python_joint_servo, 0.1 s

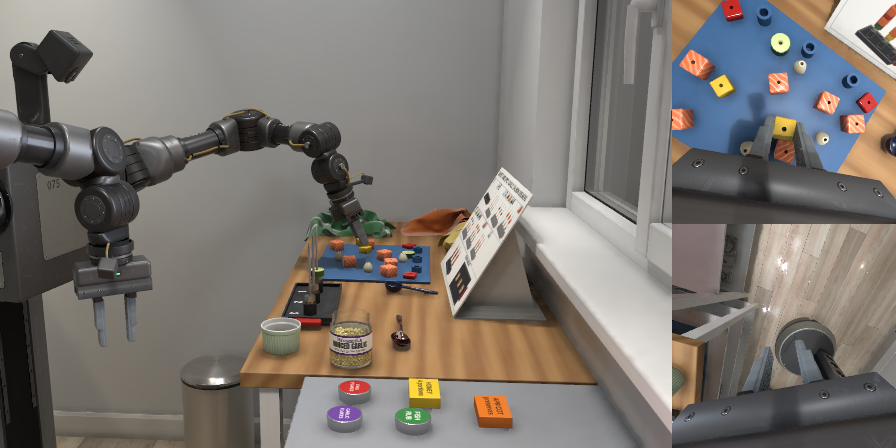R joints 125 41 -115 134 -72 18 45, 399 -267 103, 0 0 -100, -71 -71 0, 32. L joints 118 65 -121 91 -71 -9 -33, 561 584 76, 35 22 -91, 55 -84 0, 27. Torso joints 656. Base. Camera 1056 -1172 511, -30 93 -21, 95 31 0
right.servo_j([2.182, 0.720, -2.000, 2.346, -1.251, 0.317, 0.793])
right.gripper.move(0.032)
left.servo_j([2.065, 1.128, -2.114, 1.589, -1.245, -0.154, -0.572])
left.gripper.move(0.027)
torso.move(0.656)
base.move(0.000, 0.000, 0.000)

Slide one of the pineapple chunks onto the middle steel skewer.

right.servo_j([2.182, 0.720, -1.999, 2.347, -1.251, 0.317, 0.795])
left.servo_j([2.096, 1.041, -2.068, 1.616, -1.318, -0.114, -0.510])
left.gripper.move(0.023)
